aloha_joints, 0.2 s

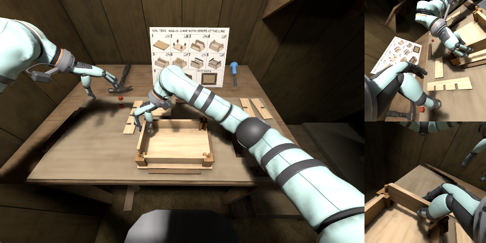R joints 76 11 -44 76 118 -96 20, 417 142 90, -40 2 -92, 6 100 0, 4, tips 12 29 105, 20 45 106, 4 46 105. L joints 60 75 -26 100 128 -92 9, 514 280 184, 0 0 -100, -58 82 0, 66, tips 13 0 105, 20 -79 106, 5 -79 105. Torso joints 224. Base. Head 1 42. Camera 154 3 463, 63 1 -77, 1 -100 0
[1.039, 1.316, -0.451, 1.740, 2.243, -1.607, 0.158, 0.82, 0.013, 0.000, 0.105, 0.020, -0.079, 0.106, 0.005, -0.079, 0.105, 1.332, 0.193, -0.773, 1.332, 2.067, -1.684, 0.343, 0.04, 0.012, 0.029, 0.105, 0.020, 0.045, 0.106, 0.004, 0.046, 0.105, 0.224, 0.000, 0.000, 0.000, 0.009, 0.733]

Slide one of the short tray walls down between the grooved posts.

[1.040, 1.316, -0.452, 1.740, 2.242, -1.607, 0.158, 0.82, 0.013, 0.000, 0.105, 0.020, -0.079, 0.106, 0.005, -0.079, 0.105, 1.293, 0.186, -0.785, 1.330, 2.025, -1.663, 0.305, 0.00, 0.016, 0.049, 0.097, 0.017, 0.033, 0.101, 0.004, 0.037, 0.101, 0.224, 0.000, 0.000, 0.000, 0.011, 0.733]
